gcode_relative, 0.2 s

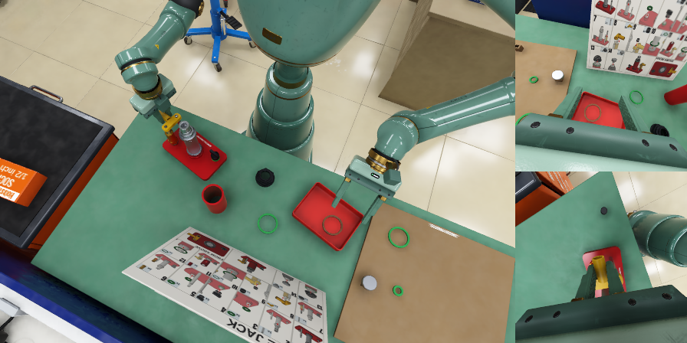R 440 -167 122, 0 0 -100, -100 5 0, 19. L 391 406 179, 74 7 -67, 9 -100 0, 67. Base. Camera 660 321 853, -30 -21 -93, -58 81 1

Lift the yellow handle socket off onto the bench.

T1 G91 G1 X0.3 Y0.0 Z4.4 A0.0 B0.0 C0.0 S13.4
